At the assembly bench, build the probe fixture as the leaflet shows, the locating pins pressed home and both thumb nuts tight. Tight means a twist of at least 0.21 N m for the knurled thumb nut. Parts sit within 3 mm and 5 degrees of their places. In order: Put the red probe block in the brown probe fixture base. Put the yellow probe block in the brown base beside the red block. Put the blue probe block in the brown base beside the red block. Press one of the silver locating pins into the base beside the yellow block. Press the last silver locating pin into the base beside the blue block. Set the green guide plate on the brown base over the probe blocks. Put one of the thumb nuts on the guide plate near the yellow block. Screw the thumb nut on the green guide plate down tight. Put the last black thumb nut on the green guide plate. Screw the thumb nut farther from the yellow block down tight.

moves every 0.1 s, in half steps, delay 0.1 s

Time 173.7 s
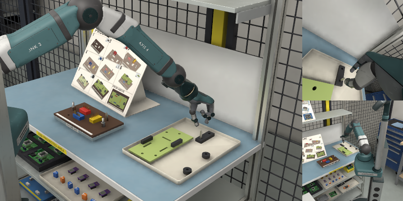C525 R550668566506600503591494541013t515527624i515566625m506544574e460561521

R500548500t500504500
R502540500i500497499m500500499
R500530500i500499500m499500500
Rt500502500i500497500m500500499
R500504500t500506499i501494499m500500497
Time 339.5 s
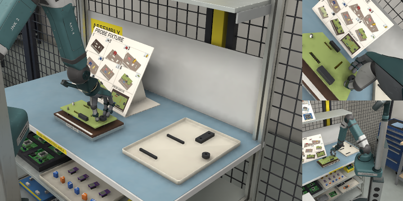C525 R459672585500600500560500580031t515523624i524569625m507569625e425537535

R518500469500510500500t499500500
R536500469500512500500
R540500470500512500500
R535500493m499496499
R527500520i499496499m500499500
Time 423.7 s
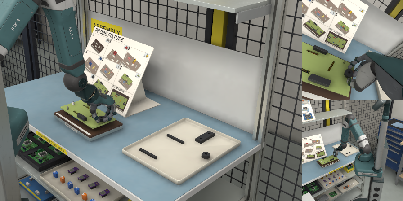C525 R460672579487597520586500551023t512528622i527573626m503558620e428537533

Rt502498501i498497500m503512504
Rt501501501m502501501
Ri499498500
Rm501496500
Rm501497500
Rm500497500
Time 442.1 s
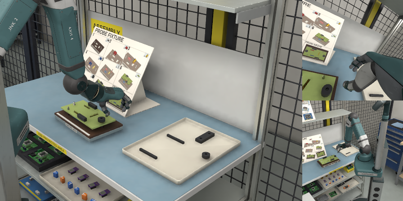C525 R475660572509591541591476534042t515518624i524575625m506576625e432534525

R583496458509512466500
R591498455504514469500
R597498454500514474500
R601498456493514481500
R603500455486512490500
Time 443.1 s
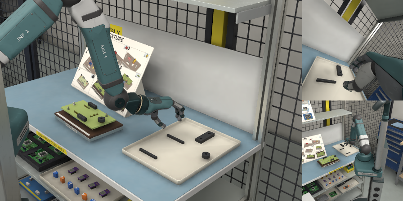C525 R526660550535591523589460523042t515518624i524575625m507576625e450544513

R580502467478504531500
R580504467478502531500
R578508467480500531500
R572522468482500529500
R561538473485500524500
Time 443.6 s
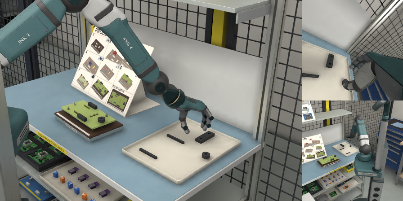C525 R544662542511599506596487526042t515518624i524575625m507576625e455548510

R536546483492500515500
R513540494
R500522498
hold
R500500498
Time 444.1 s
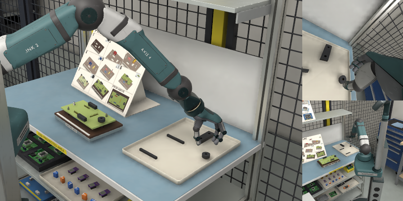C525 R551671538499600500596501526042t515518624i524575625m507576625e462558510

hold
R500502500
R500514500
R500530500t500505500i500496500m500495500
R500546498500500498500
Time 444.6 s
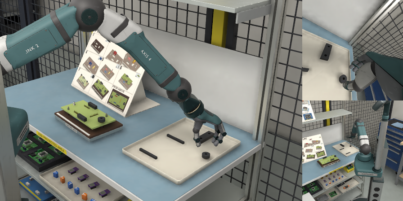C525 R551673538499600500597501526042t515518624i524575625m507576625e463559510

R500552498i500496500m500495500
R500544500i500499500m500499500
R500530500t500506499i500497500m500497499
R500516500t500501500i500499500m500498500
Rt500505499i500497500m500496499
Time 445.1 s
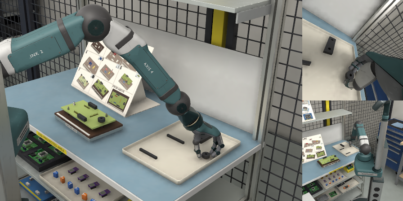C525 R552683538500600500596500526029t516526624i524570625m506569625e466567511

Rt499498500i500500501m500501500
Rt499502500i500496500m500496500
Rt500502501i500495500
Ri500494500
Rt500501500i500495500
Rt500502500i500499500
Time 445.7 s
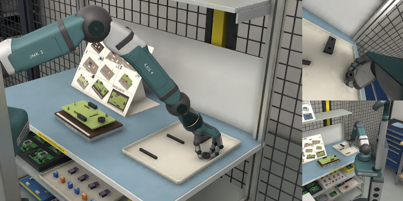C525 R552683538500600500596500526023t515527625i524565626m506565625e466567511

Rt500507498i500498499m500497499
Rt501510498i499497499
Rt501507498
Rt501507499i499496499m500497499
Rt501507498
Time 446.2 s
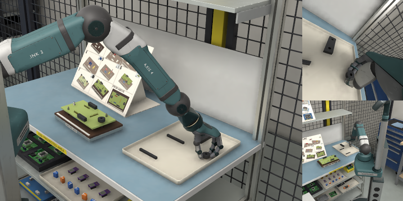C525 R552683538500600500596500526021t515529624i524564626m507565625e466567511

hold
Rt501508498m500496499
hold
R500496500i500495498
R500482500
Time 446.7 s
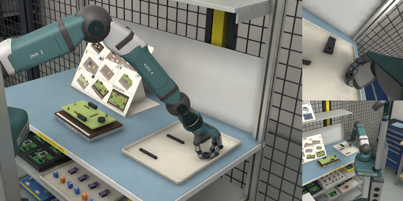C525 R552683538500600500596500526021t515529624i524564626m507564625e466567511

R500466500t501509498
R500448500
R498436500m499496498
R491430507500498500500
R476436515500496500500
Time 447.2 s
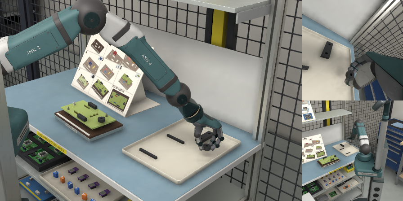C525 R552674538500600500596500526021t515529624i524564625m506564625e463560510

R448456531500492502500t501510498
R422478547500488502500
R407492557500484500500t501511498i498494499m500495499
R404498562500482500500t501511497
R400500564500482502500
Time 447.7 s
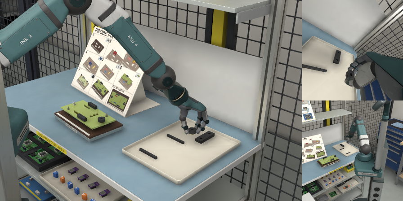C525 R537664547501600500594499534020t515529624i524564625m506564625e454548513

R398500565500482502500
R400500564500480502500
R400500564500480502500
R398500565500480502500
R398500567500478502500
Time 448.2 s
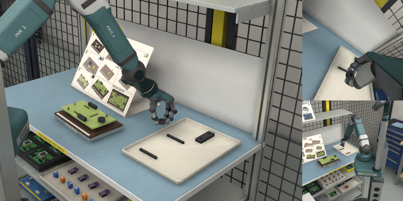C525 R509664564500600500586500551020t515529624i523564626m506564625e441539521

R398500567500476500500
R398502565500476500500
R398500565500476502500
R398500565500476502500
R396498567500476502500
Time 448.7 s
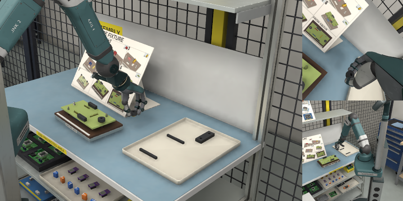C525 R484664580500600499574500568020t515529624i523564626m506564625e431535528

R396500567500474502500
R396500565500474500500
R396500565500474500500
R396500565500474502500t500510497i499493498
R394500567500474502500
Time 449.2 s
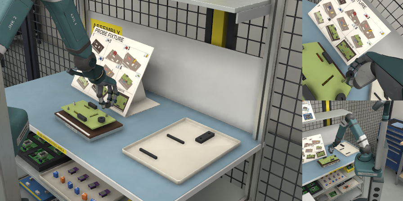C525 R459664596500600499556500583020t515529624i523564626m506564625e420534535

R396500567500474500500
R396500565502474500500
R403502560500476502500
R414506552500480502500
R442516536500486502500
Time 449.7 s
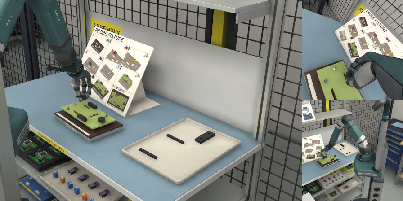C525 R434664612500600499536501593020t515529624i524564625m506564625e410536542

R468524517
R487518506
R494506503
hold
hold
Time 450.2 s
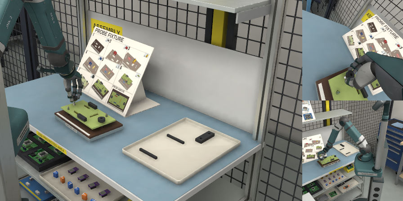C525 R429668615500600499532501595020t515529624i524564625m506564625e409538546

hold
hold
R500502500502498498500
R498504500501494496500
R498506498501492494500
R498508498501494496500
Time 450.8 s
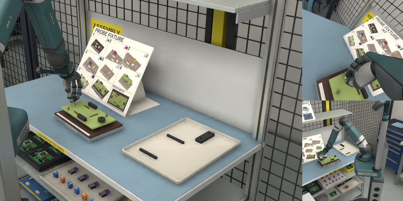C525 R428668615502600500529499596020t515529624i524564625m506564625e409539546

R500510498500496498500
R500510500
R500508502
R500508500
R500506500
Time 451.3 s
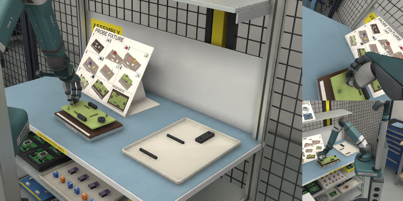C525 R428671615503600500527499596020t515529624i524564625m506564625e409540547

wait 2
Rt501508498i499495498m501496498
Rt500503500i500498500m500499500
Rt500499500i500501500m500501500
Rt500497500i500503500m499503500
Rt500496500i500504500m500504500
hold
Rt500499500i500503500m500502500
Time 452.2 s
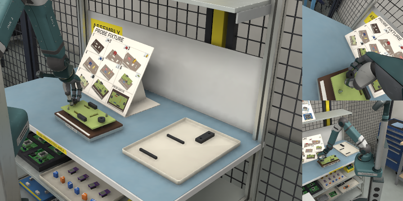C525 R428671615503600500527499596027t514525624i524567626m506567625e410541548

Rm500501500
R500500498t501500500i500501500
R499500492500504502500m501501500
R502498484501510506500
R518498481501512506500
R533500487498510502500
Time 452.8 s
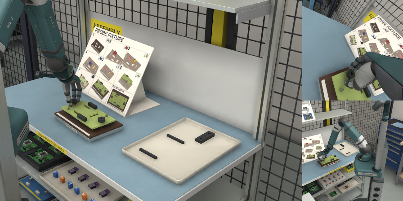C525 R428671613501600501531499595032t515524624i524572626m506571626e410540547

R531500508i499496499
R516500528i499495499
R494500531502496500500
R475500522500494500500i501500500
R465498513500492500500i500501500
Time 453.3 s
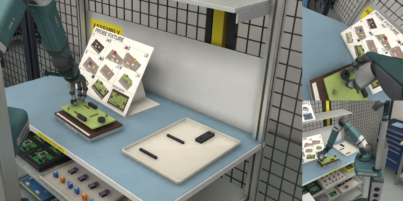C525 R432671616500600500534500594031t514524624i523568625m507570625e412541548

R463500509502492500500
R463500493502494500500t506506500
R472500476500496500500t505507499
R500498472500502500500t502503500
R529500478500508500500t499500500
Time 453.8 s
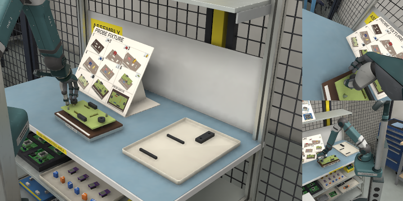C525 R424671616500600500528500596030t516525624i524569625m507570625e408540548

R546502484500510500500
R549502487500510500500m499495499
R535500507i500498500
R518500528i500496500m500499500
R494502531498496500500
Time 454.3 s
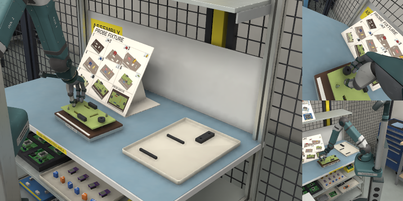C525 R432671613501600501534499594030t515525624i524571625m506569625e412540547

R476500519500494500500
R465498511500492500500
R463500507502492500500t505503500i500501500
R463500493500494500500t507505500
R472500476t505506499
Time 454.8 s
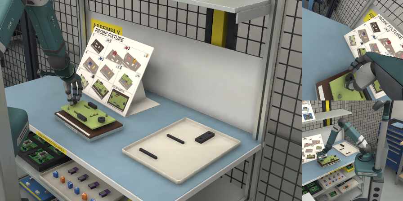C525 R426671618501600500529500596033t514521625i524569626m507569625e408541549

R500498472500502500500t502503500
R529500478500508500500t499500500
R546502484500510500500
R549502487500510500500m499495498
R535500507
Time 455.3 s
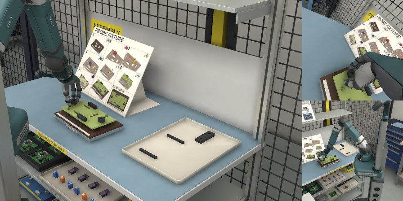C525 R430671613501600500532499595032t516525624i525572626m507570626e411540547

R518500528i499496499m500499500
R494502531500498500500
R476500519500494500500m500501501
R465498511500492500500m500501500
R463500507500492500500
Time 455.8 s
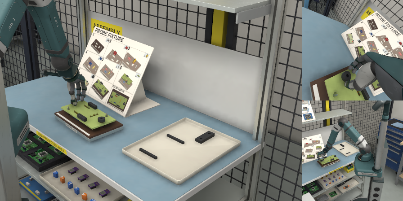C525 R430671617500600500531500595034t511520625i524569625m507569626e410542549

R463500493500494500500t506506499
R472500476t505507499
R500500472500502500500t501502500
R527500478500508500500
R544502484500510500500t499499500m499497499
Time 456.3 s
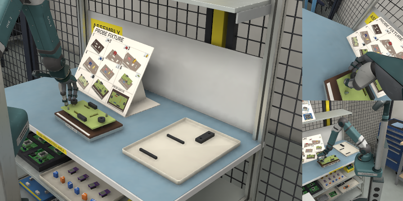C525 R424671614501600500528500596030t517526624i524569625m507572626e408540548

R549502487500510500500t499499500m499495499
R537502507m499496499
R520500528m500499500
R494500531500498500500
R476500519500494500500
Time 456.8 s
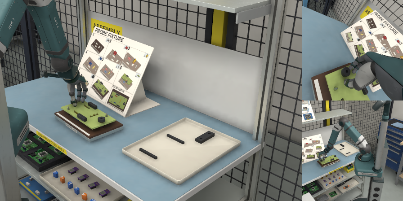C525 R433671616500600500534500594030t515524624i524569625m506569625e412542548

R465500511500492500500
R463500507500492500500t505504500
R463500493500494500500t506506500
R472500476500496500500t505507499
R500500472500502500500t501502499
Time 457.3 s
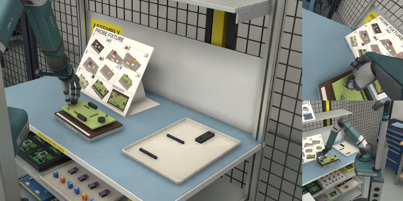C525 R425672617500600500528500596030t516524625i524569625m506569625e408540548

R529500478500508500500t499500500
R546502482500512500500
R548502485500510500500
R535500507500506500500i499498500m500497499
R518500528
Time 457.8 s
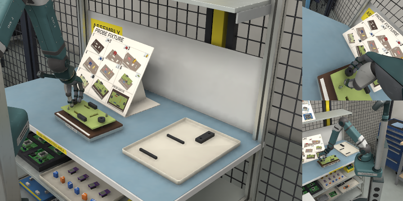C525 R431671613501600501533499594031t515525624i525572626m506570625e411540547

R494502531500496500500
R476500519500494500500m500501500
R465498511500492500500
R463500507500492500500t505503500
R463500493500494500500t506505499
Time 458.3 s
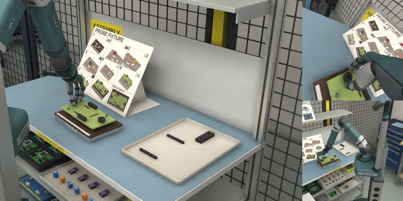C525 R428671618500600500530500595035t511520625i524569625m506570625e409542549

R472500476500496500500t505507499
R500500472500502500500t502503500
R530500480500508500500t499500500
R546502484500512500500m500497500
R547502487500510500500m499495499
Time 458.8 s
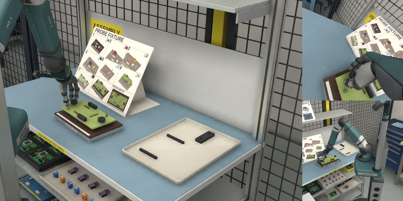C525 R426671614501600500530499595031t516526624i524569625m507573626e409540548

R535502505
R518502528m500499500
R494500531500498500500
R476498519500494500500m500501500
R465498511500492500500
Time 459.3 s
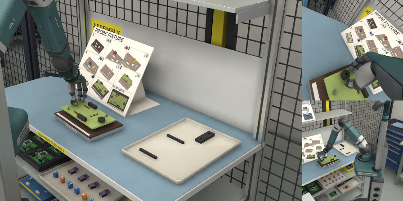C525 R432672617500600500533500594031t513523624i524569625m506569625e412542548

R465500511500492500500t505503500
R475500510t507506500
Rt506507500
Rt503507500
hold
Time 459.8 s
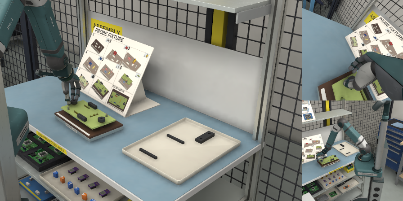C525 R426672619500600500529500596030t517524625i524569625m506570625e409542549

hold
Rt499502499
R493500491t498501499
R483500476500498500500t498500499
R490500471t498498500
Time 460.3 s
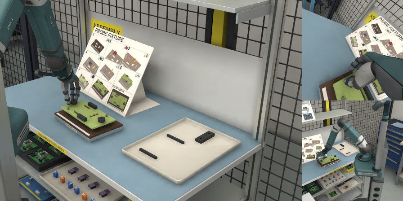C525 R425672617500600500529500596027t517527624i524569625m506570625e409542549

R515500476500504500500
R538502483500510500500t499498500
R550502483500512500500m500496499
R544500496
R527500519498504500500m500498500
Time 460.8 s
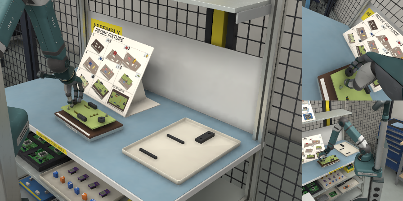C525 R431672613500600501534499594031t515525624i524572626m506570625e411540547

R506502531498500500500
R485500526500496500500
R470500514500492500500m500501500
R463500511502492500500
R462500503502492500500t506505500
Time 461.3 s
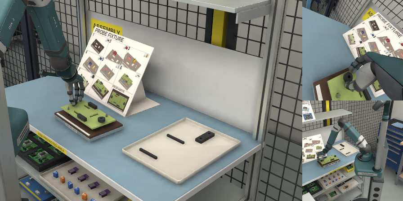C525 R428672618500600500530500595035t511519624i524569625m507569625e410542549

R466500485500494500500t506507500
R486500472500498500500
R515498474500506500500t500501500
R538500481500510500500t499499500
R548502483498512500500m499496499
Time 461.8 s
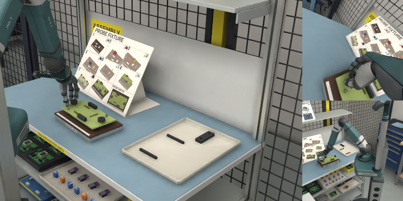C525 R426672614501600501530499595031t516526624i524569625m507573626e408540548

R542502496500510500500t499499500m499495499
R529502518500504500500
R506502531500498500500m501500500
R485500526500494500500m500501500
R470498514500492500500
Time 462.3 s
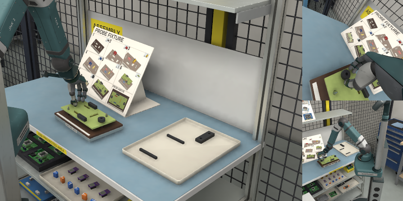C525 R432672617500600500533500594031t514523624i524569625m507569625e412542548

R463498511500492500500
R462500501500494500500t506505500
R466500485500494500500t506507500
R486500472500500500500
R515498474500506500500t500501500
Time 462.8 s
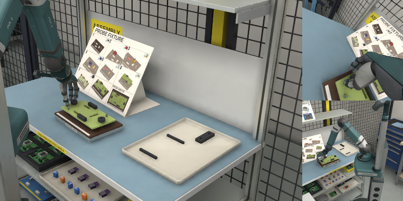C525 R424672615501600500528500596029t517525625i524569625m506570625e408541548

R538500481500510500500
R548502483500512500500t498499500m500496499
R542502496m500495499
R529502518
R506502531
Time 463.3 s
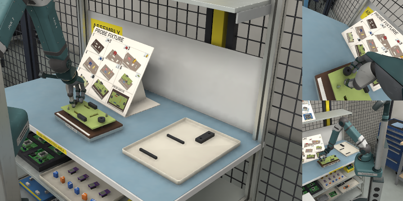C525 R432672613500600500534499594030t515525625i524570626m507569625e411541547

R485500526500496500500m500501500
R470498514500492500500
R463500511500492500500t504502500
R462500501500492500500t506505499
R466500485500494500500t507507499
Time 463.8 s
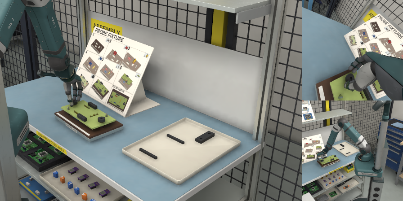C525 R427672618500600500529500596035t512519625i524569625m507570625e410542549

R486500472500498500500t504505499
R515498474500506500500t500501500
R538500483500510500500t498499500
R548502483500512500500m499496500
R542502496500510500500m499495499
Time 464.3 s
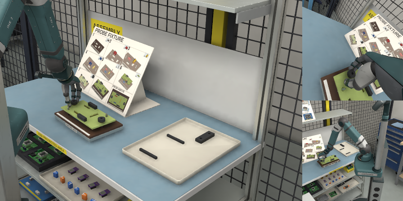C525 R428672613501600500532499595031t516525624i524571626m507572626e410540548

R529500518500504500500
R506500531498498500500
R485500526500494500500m500501500
R470500514500492500500
R463500509500492500500
